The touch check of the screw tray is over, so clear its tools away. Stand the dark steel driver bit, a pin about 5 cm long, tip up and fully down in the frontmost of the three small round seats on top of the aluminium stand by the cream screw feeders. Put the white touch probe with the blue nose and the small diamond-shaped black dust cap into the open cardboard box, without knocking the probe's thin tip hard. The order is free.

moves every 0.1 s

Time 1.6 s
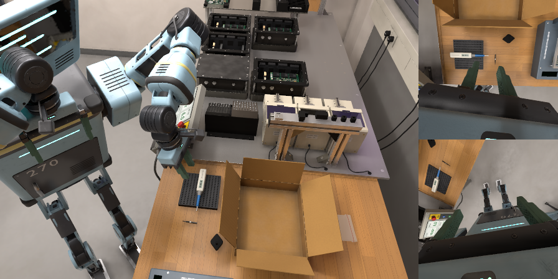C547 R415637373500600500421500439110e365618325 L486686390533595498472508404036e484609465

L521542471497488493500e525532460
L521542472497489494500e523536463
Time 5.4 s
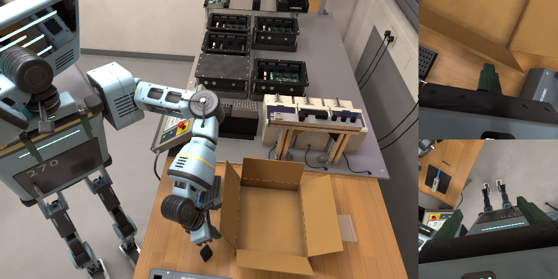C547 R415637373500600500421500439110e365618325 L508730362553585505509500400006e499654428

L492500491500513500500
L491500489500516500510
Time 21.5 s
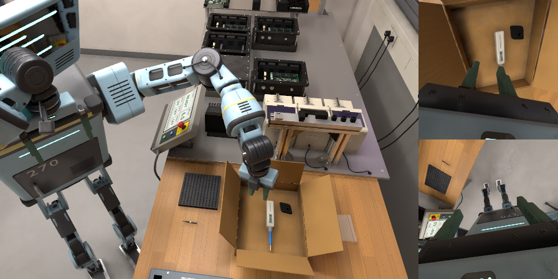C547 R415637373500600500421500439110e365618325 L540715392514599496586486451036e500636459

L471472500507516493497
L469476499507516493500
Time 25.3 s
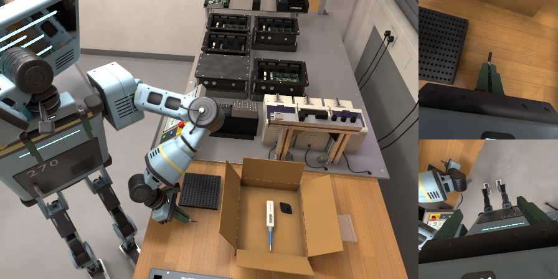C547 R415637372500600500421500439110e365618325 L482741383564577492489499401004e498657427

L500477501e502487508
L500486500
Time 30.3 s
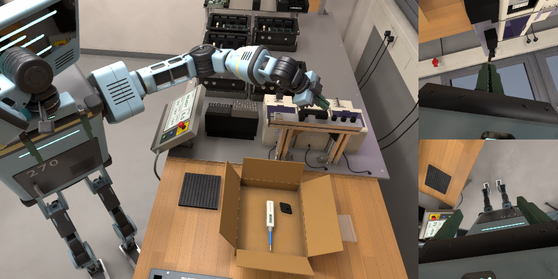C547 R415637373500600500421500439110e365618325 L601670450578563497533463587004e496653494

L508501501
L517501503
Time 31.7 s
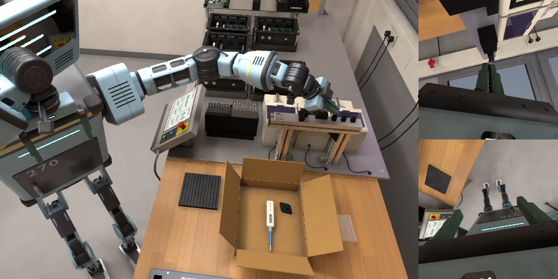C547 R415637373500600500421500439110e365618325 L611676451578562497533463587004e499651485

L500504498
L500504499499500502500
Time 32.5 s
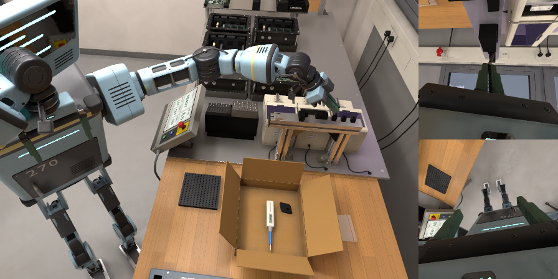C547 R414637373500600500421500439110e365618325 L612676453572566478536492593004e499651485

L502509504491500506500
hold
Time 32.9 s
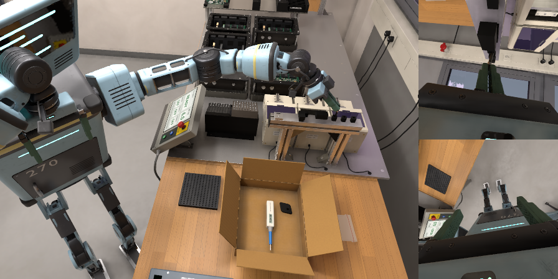C547 R414637372500600500421500439110e365618325 L612676454570566473536501593004e500651484

L500503501
L500497501502500503500
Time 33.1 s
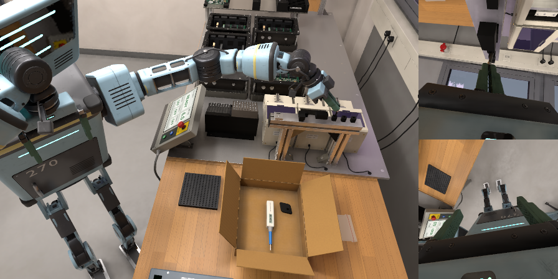C547 R414637372500600500421500439110e365618325 L612676454569567473536501593004e500651483

L499495498508500501500
L497495495514500498500
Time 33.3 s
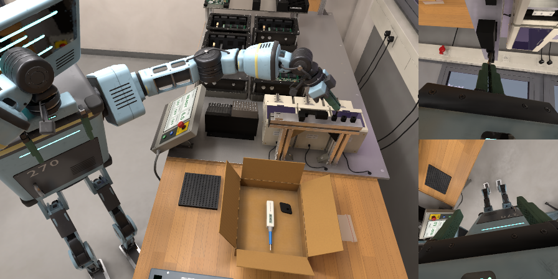C547 R415637373500600500421500439110e365618325 L613675454568569477536496593004e500650482

L497497495516500496500
L498500497516500495500
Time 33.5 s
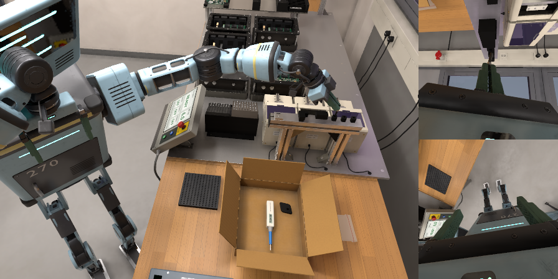C547 R415637372500600500421500439110e365618325 L612674452571569485536484592004e500648482

L499503497516500494500e500502504
L500503497514500495500
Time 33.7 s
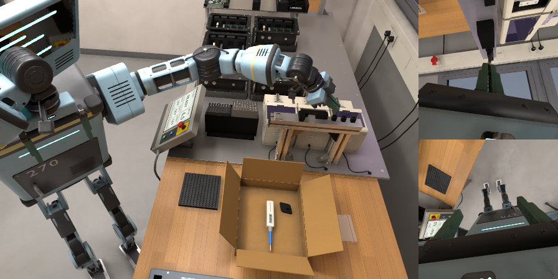C547 R415637373500600500421500439110e365618325 L611674452574567494535471589004e499649483

L500501498508500497500
L499500499
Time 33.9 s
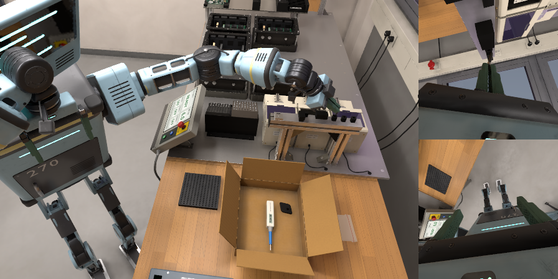C547 R415637372500600500421500439110e365618325 L612674451576566498534464587004e500649483

hold
L500501501500500500500
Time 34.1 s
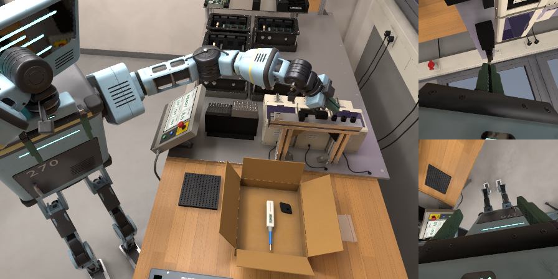C547 R415637372500600500421500439110e365618325 L611674451576565498534463587004e499649483

hold
hold
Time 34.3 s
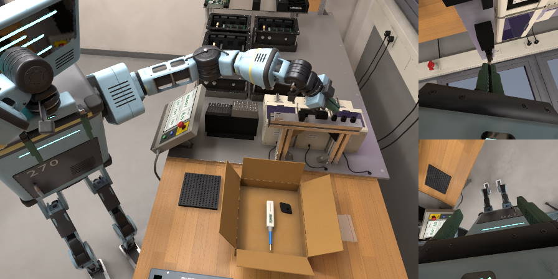C547 R415637373500600500421500439110e365618325 L611675452576565498534463587004e499649483

L500502499
L500505500
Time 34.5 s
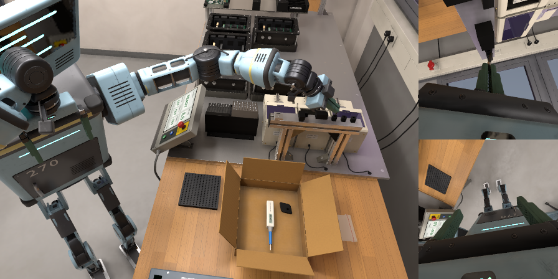C547 R415637372500600500421500439110e365618325 L611675452576565498533463587004e499649483

L500505500
L500504500
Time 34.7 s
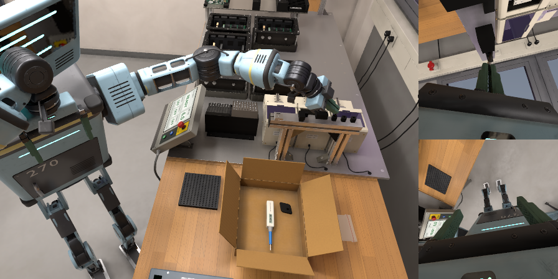C547 R415637373500600500421500439110e365618325 L611676452576565498534463587004e499649483

L499502498
L499503497
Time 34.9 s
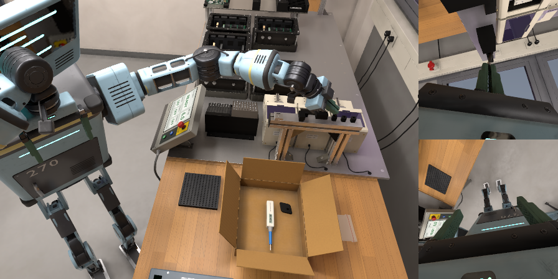C547 R415637373500600500421500439110e365618325 L611676451576565498533463587004e499649484

hold
L499502498
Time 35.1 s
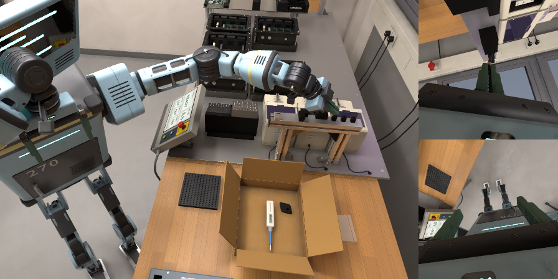C547 R415637372500600500421500439110e365618325 L611677451576565498534463587004e499650483

L499501498
L499500498499500501500
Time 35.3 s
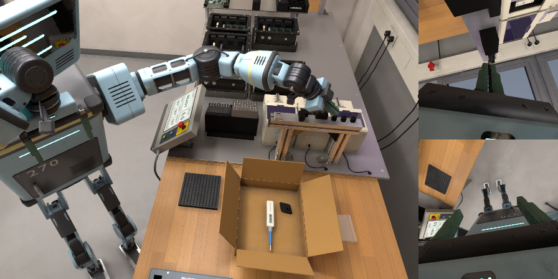C547 R415637373500600500421500439110e365618325 L611677451576565499533463587004e499650484

L500500500493500503500
L502500502487500505500
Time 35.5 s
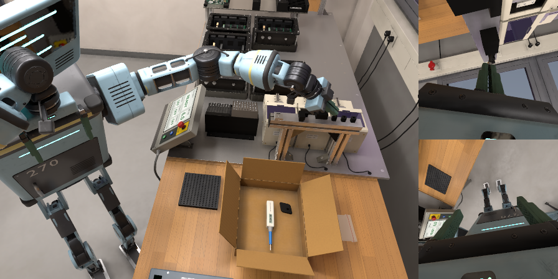C547 R415637373500600500421500439110e365618325 L611677451574567496534467588004e499649483

L502500504484501506500
L502500505484501505500
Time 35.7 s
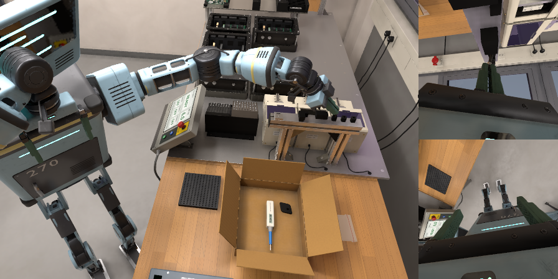C547 R415637373500600500421500439110e365618325 L611677452571569488535480591004e500650483

L503501506485500505500
L503502505486500505500
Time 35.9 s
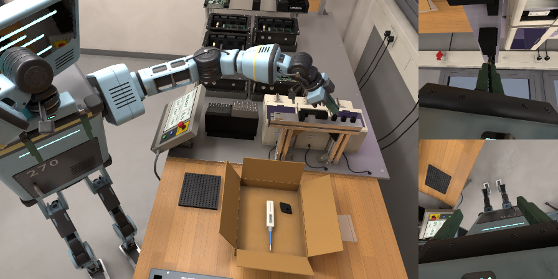C547 R415637373500600500421500439110e365618325 L612677453568570479536492593004e500650482

L502501502491500503500
hold
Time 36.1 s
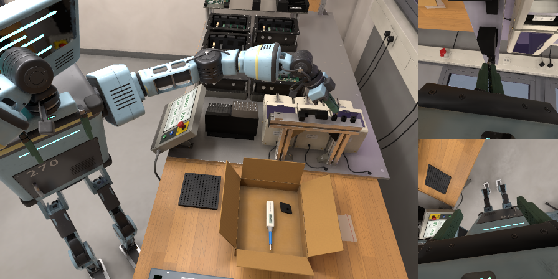C547 R415637372500600500421500439110e365618325 L612678453566570474536500593004e500650481

L500500501
hold
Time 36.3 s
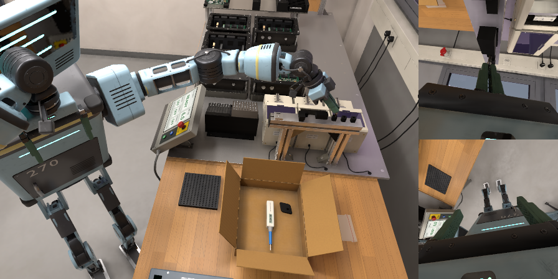C547 R415637373500600500421500439110e365618325 L612677454566570474536501593004e500650481

hold
L500503500
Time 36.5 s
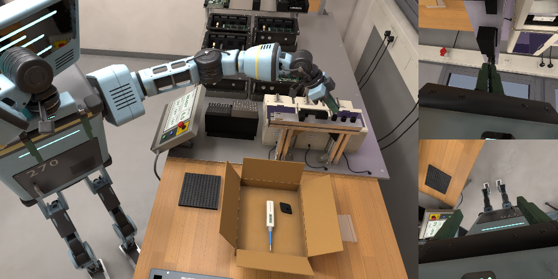C547 R415637372500600500421500439110e365618325 L612678454566570474536500593004e500650481

L500507500500500501500
L500508501
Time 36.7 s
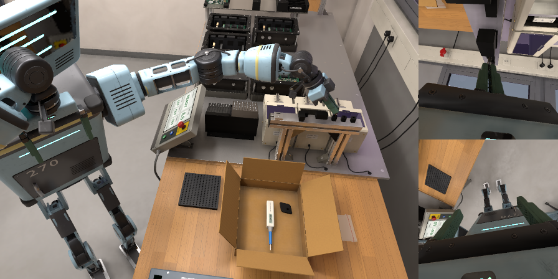C547 R415637373500600500421500439110e365618325 L612679454566570474536501593004e500651481

L500506500500500500520
hold
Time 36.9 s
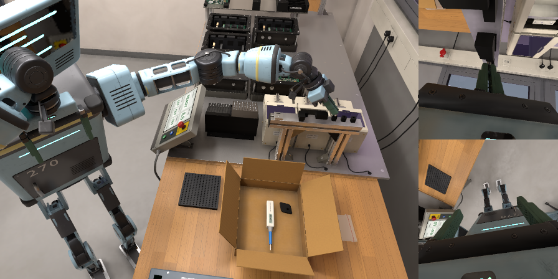C547 R415637372500600500421500439110e365618325 L612680454566570474536501593008e500651482

hold
hold
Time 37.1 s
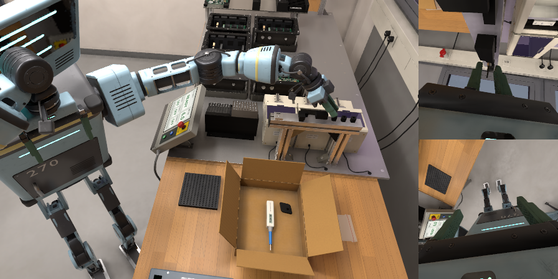C547 R415637373500600500421500439110e365618325 L612681454566570474536501593024e500651482

L498498501
L490488504
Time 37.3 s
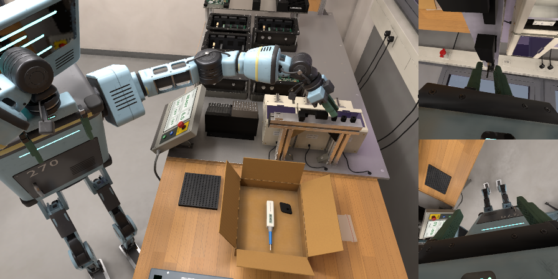C547 R415637372500600500421500439110e365618325 L612680454566570474536501593024e500651482

L480477508500500500525
L473469510
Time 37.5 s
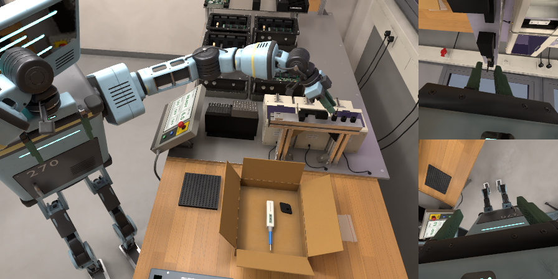C547 R415637372500600500421500439110e365618325 L608675455566570474536501593032e498651489

L471467510500500500534
L475471509
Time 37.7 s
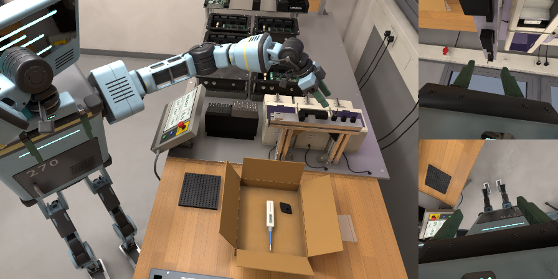C547 R415637373500600500421500439110e365618325 L601668458566570474536501593061e495652496

L481478507
L490489504
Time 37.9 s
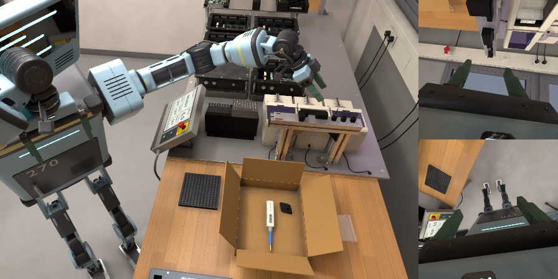C547 R415637372500600500421500439110e365618325 L597663459567570474536500593066e493653499

hold
L500500500
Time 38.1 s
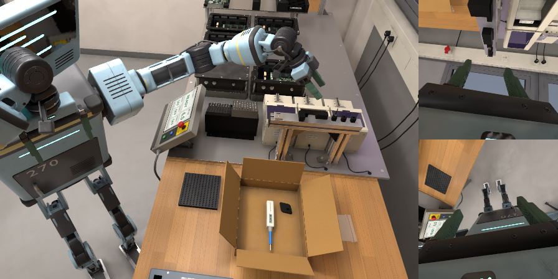C547 R415637373500600500421500439110e365618325 L596662460566570474536501593066e493654499

hold
L500500500
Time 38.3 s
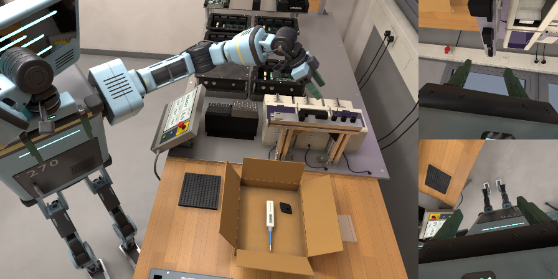C547 R415637372500600500421500439110e365618325 L596662460566570474536501593066e493654499

hold
hold
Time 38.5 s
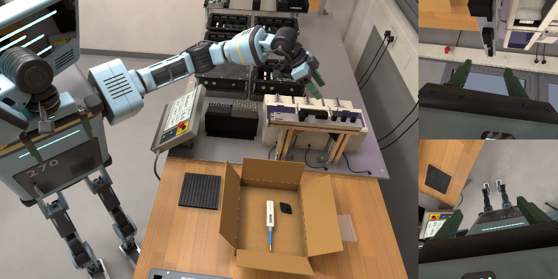C547 R415637372500600500421500439110e365618325 L596662460566570474536501593066e493654499

hold
hold
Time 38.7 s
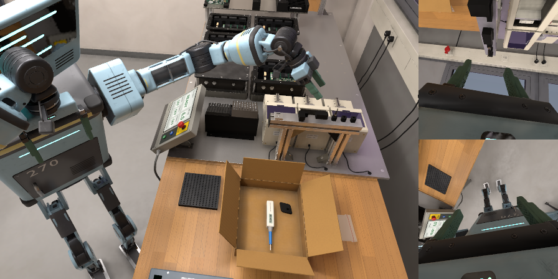C547 R415637372500600500421500439110e365618325 L596662460566570474536501593066e493654499

done
